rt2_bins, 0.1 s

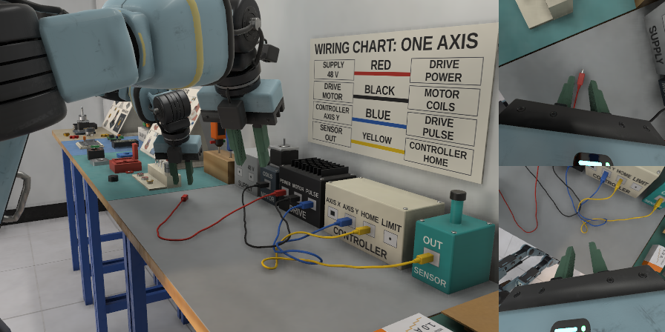R 403 -387 214, 33 27 -90, 64 -77 0, 28. L 466 111 60, 20 28 -94, 82 -57 0, 27. Base. Camera 78 -989 350, 46 86 -22, 88 -47 0

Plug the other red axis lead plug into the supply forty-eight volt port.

0 128 128 128 128 128 128 190 128 128 128 128 128 129 192 128 128 128
